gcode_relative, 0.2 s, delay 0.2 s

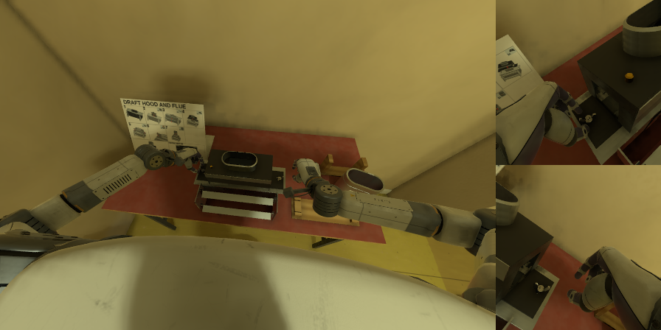R 472 -136 198, 36 14 -92, 92 10 37, 11, tips 15 28 124, 15 65 125, 6 43 74, -10 40 66, -21 39 59. L 473 271 148, -7 -30 -95, -97 25 0, 12, tips 15 -28 124, 15 -66 126, 7 -44 74, -10 -40 66, -21 -40 59. Base. Camera 119 9 776, 53 7 -84, 13 -99 0

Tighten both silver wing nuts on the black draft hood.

T1 G91 G1 X0.0 Y0.0 Z0.0 A0.0 B0.0 C0.0 S10.6
T2 G91 G1 X0.0 Y1.7 Z13.9 A0.0 B0.0 C0.0 S11.5
